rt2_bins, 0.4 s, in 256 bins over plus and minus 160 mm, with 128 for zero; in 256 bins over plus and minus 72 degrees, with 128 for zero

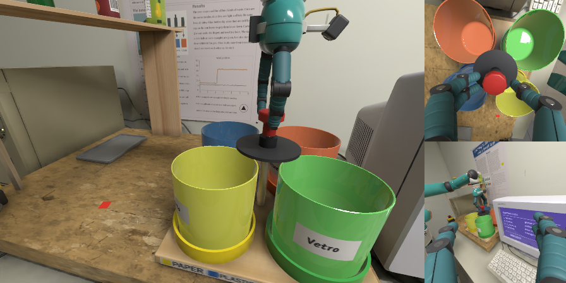R 346 -343 304, 54 84 -7, 83 -55 -13, 126, tips 0 -75 146, 12 74 147, -12 74 147. L 493 115 205, 1 -1 -100, -93 -37 -1, 51, tips 0 34 145, 12 -34 146, -12 -34 147. Base. Head 30 23. Camera 188 47 281, 80 46 -39, 50 -86 0

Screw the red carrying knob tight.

0 128 128 128 128 128 128 0 128 128 128 128 128 128 128 128 128 128 128 128 127 129 212 150 128 128 128 128 128 128 128 128 128 128 128 128 128 128
